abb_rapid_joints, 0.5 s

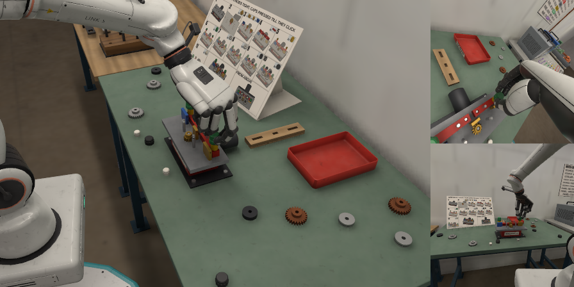R joints -26 -4 119 -61 70 74, 531 94 141, 1 1 -100, 67 -74 0, 16, tips 23 46 176, 34 83 178, 9 85 178, -14 61 79, -31 60 72. Torso joints 392. Base. Camera 358 -676 755, 17 75 -64, 98 -22 0
MoveAbsJ [-25.7,-4.4,119.1,-60.7,70.3,74.3], vmax, fine, tool0;
g_MoveTo 16.0;
Set_thumb [23.2,46.5,176.2];
Set_index [34.5,83.0,178.3];
Set_middle [9.3,84.5,178.0];
Set_ring [-14.2,60.6,79.1];
Set_little [-31.0,59.6,71.9];
Set_torso [392.1];
Set_base [0.0,0.0,0.0];

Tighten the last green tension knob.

MoveAbsJ [-26.3,12.8,99.0,-65.7,108.9,92.9], vmax, fine, tool0;
g_MoveTo 1.2;
Set_thumb [22.0,55.1,173.6];
Set_index [32.7,76.1,176.0];
Set_middle [8.7,77.9,175.3];
Set_ring [-14.4,61.0,78.6];
Set_little [-30.2,59.2,72.3];
Set_base [-0.2,-0.1,0.0];
